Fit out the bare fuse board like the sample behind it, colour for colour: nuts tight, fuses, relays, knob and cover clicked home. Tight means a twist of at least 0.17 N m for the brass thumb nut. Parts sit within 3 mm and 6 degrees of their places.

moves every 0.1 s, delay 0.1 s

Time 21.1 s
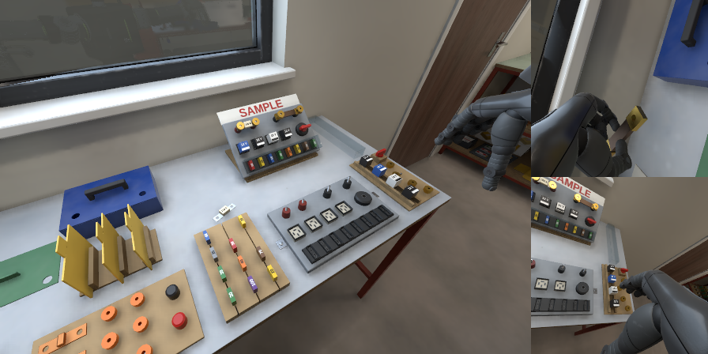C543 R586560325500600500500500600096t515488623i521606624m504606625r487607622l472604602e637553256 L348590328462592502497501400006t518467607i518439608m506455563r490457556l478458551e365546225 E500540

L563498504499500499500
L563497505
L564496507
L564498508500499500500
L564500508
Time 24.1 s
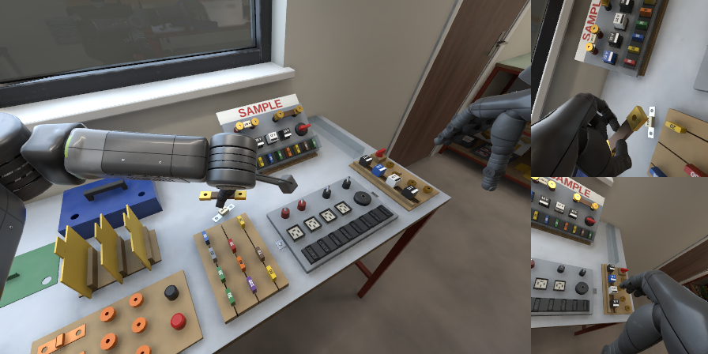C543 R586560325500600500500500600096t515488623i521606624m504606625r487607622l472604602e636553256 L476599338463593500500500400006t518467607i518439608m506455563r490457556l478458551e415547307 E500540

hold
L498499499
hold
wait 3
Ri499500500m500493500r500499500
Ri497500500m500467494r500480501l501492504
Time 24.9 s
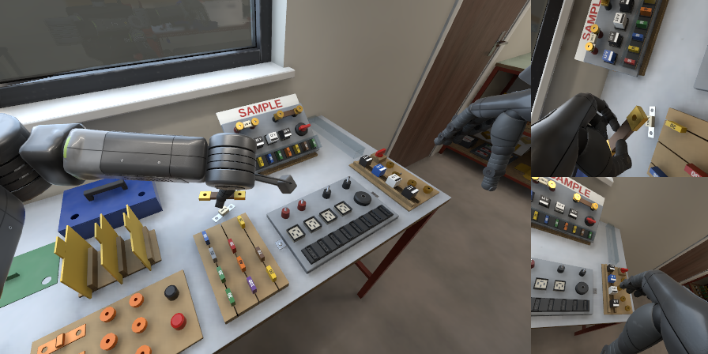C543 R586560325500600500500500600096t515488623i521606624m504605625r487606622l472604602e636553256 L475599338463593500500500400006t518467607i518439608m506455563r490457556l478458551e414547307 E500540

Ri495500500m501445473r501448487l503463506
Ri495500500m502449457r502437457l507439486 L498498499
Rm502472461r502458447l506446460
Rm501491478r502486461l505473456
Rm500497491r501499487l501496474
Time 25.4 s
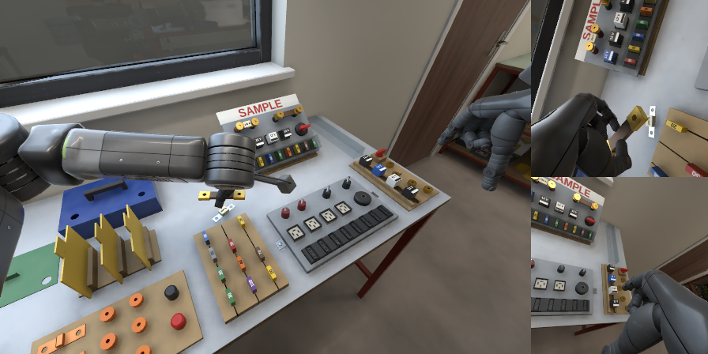C543 R586560325500600500500500600072t515488623i515605624m506544580r490540571l479538572e636553256 L475599338463593500500500400006t518467607i518439608m506455563r490457556l478458551e414547307 E500540

Rm500500494r500500498l500500491
Rr500500498
Rr500500498l500500498
Rr500500498l500500498
Rr500500498
Rl500500498
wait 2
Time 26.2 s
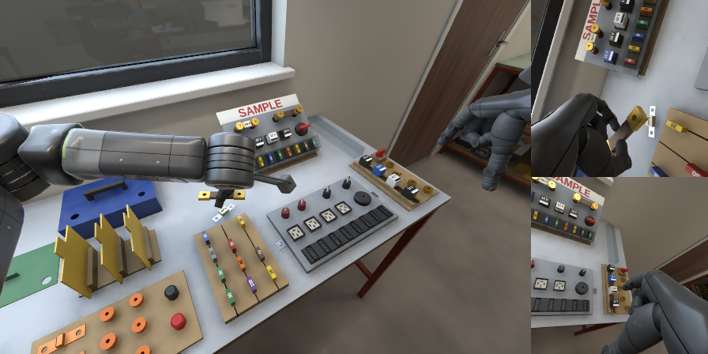C543 R586560325500600500500500600072t515488623i515605624m506544574r490540566l478538560e636553256 L475599338463593500500500400006t518467607i518439608m506455563r490457556l478458551e414547307 E500540

Rl500501499
R493501500500499500500t500505502i500489502 L494496498501500499500e495496497
R482507502500496500500t500511502i500483502 L485492496501500496500e483488490
R466515505500493500500t500511501i500484501e494503518 L471485494500500492500e462484478
R453521508500490500500t500512500i500489500 L457478492500500488500e443489464
R445522510501489500500t500510500i500489500 L448471492500500486500e436496453
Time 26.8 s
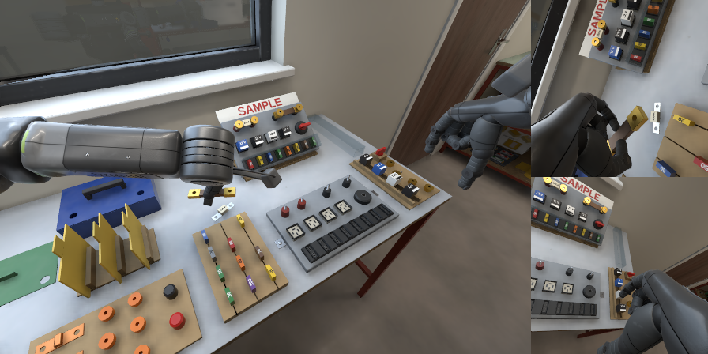C543 R575565327499600500492500600050t515500625i515587625m506544574r490540566l478539559e633553262 L466594336471596500500500400006t518467607i518439608m506455563r490457556l478458551e401542299 E500540

R441525510500488500500t500511500i500488500 L443472493500500485500
R441525510500488500500t500511500i500489500 L444472495500500485500t500492496i502508495
R442525512500488500500t500510500i500490500 L446473495500500485500
R442527513501488500500t500510500i500494500 L453477495500500487500
R443528514501488500500t500509500i500496500 L464484496500500490500
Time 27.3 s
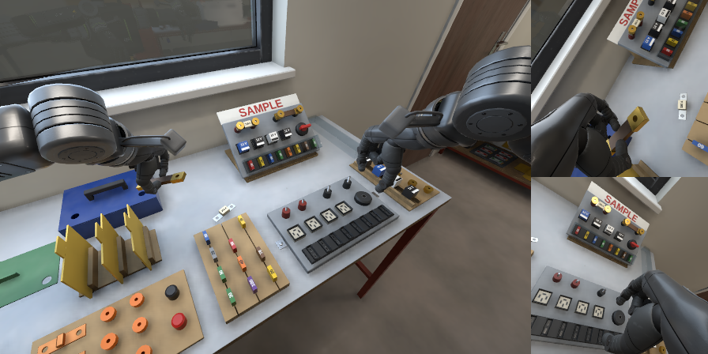C543 R548578333500600500472500596026t515516625i515571626m506544574r490540566l478539559e623558282 L442582334495600501500501400006t517467607i519439608m506455563r490457556l478458551e375546272 E500540

R445528514501489501500t500501499i500495499 L478492497
R447527514500489501500t501511497i502485496m500500498r500500498l501500499e468512532 L490496498500500498500
R448527514500488501500t500503500i500499500m500500501r500501500l501500500
R449527513501488500500t500507499i500495499m500499500r500500499
R447526513501488500500t501514497i501490497m500500498r500501498l500500498
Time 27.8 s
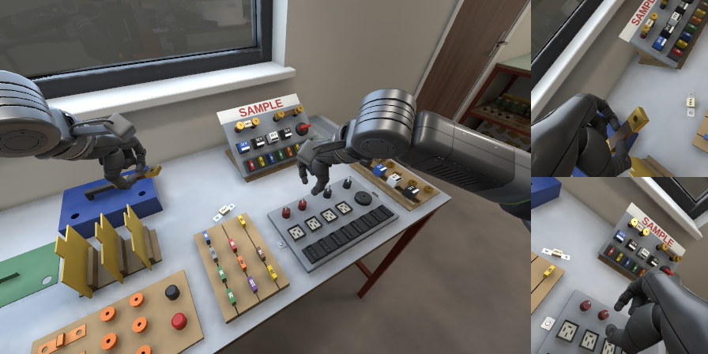C543 R522591340500600499454500589014t516525624i516564625m506543574r490540565l479539559e607564298 L436580333500600500500500400006t517467607i519439608m506455563r490457556l478458551e372548265 E500540

R446524514501488500500t499499501i499505501m500500501r500500501l500500501 L501499499
R445522513501488501500m500500501l500500501
R445523511501488501500m500500502e456510519
R445524511501488501500
R445525513501488500500
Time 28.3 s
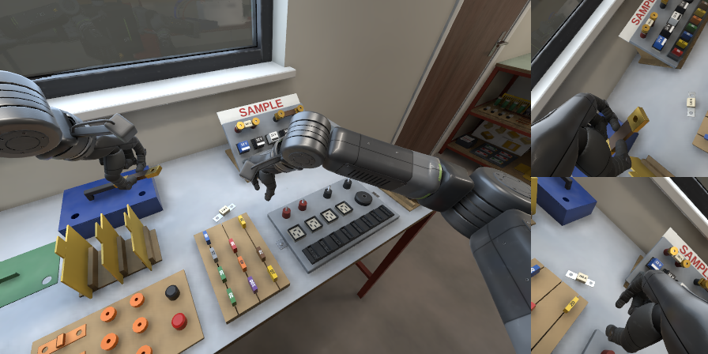C543 R495604346500600500437500578017t515525625i515569626m506543574r490540566l479539560e586570308 L437580333500600500500500400006t517467607i519439608m506455563r490457556l478458551e372548265 E500540

R447524513501489501500
R451523511501489501500
R462520508501491501500
R476518506 L502498499
R489516504
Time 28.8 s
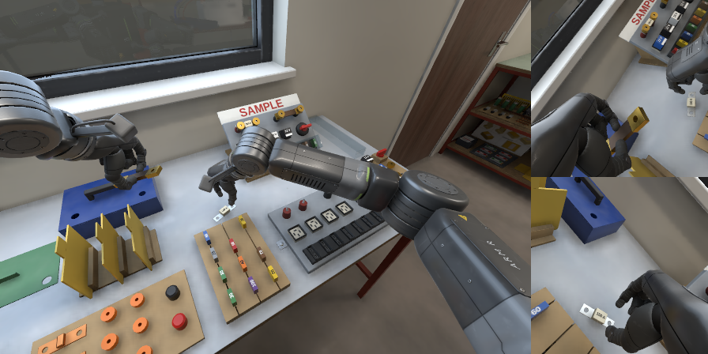C543 R473615351500600500426500567017t514524625i515569626m506543574r490540566l479539560e567576311 L437580333500600500500500400006t517467607i519439608m506455563r490457556l478458551e373548265 E500540

R497514501500500500500
R501509500
hold
hold
R501499499
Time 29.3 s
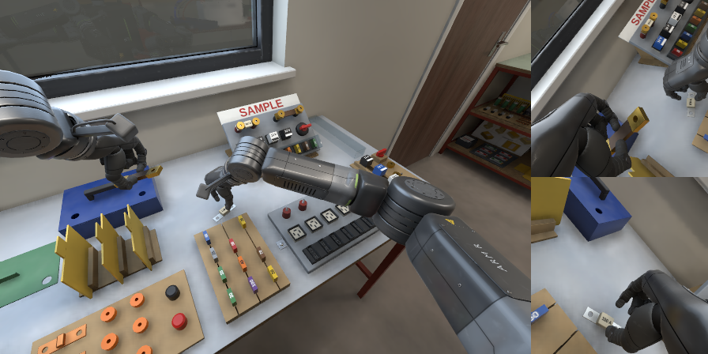C543 R472619351500600500426500567017t514524625i515569626m506543574r490540566l479539560e566578311 L437580333500600500500500400006t517467607i519439608m506455563r490457556l478458551e372548265 E500540

hold
hold
hold
R501498499 L502498499
R502497499 L503498499
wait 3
R501504498500499501500
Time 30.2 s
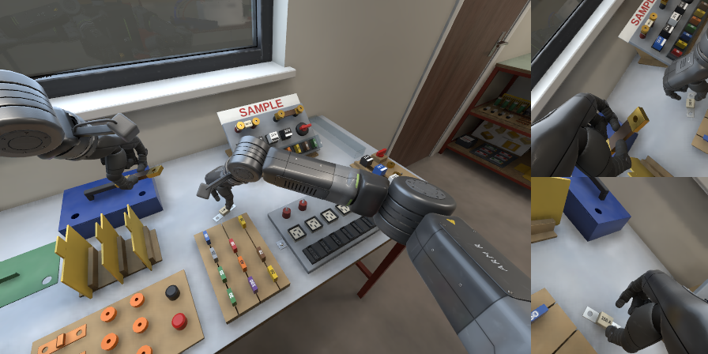C543 R472619351500600500426500567017t514524625i515569626m506543574r490540566l479539560e566578311 L437580333500600500500500400006t517467607i519439608m506455563r490457556l478458551e373548265 E500540

R501510497
R502514497500499500500e501505498
R501512497e500503499
R501511498
R500509498 L501499498
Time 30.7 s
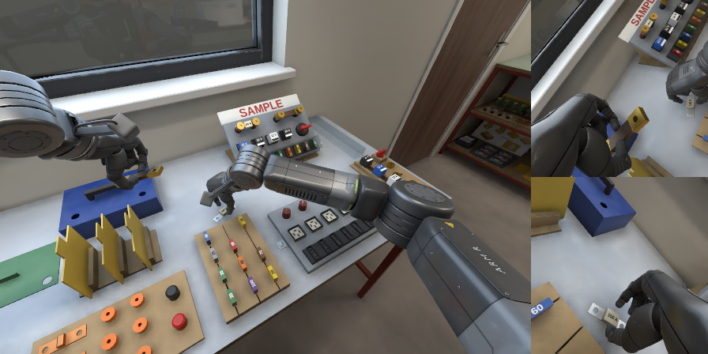C543 R473625351500600500425500566017t514524625i515569626m506543574r490540566l479539560e566580310 L437580333500600500500500400006t517467607i519439608m506455563r490457556l478458551e373548265 E500540

R501504499
hold
hold
hold
Rt500507500i500494500
R502499499i501489500
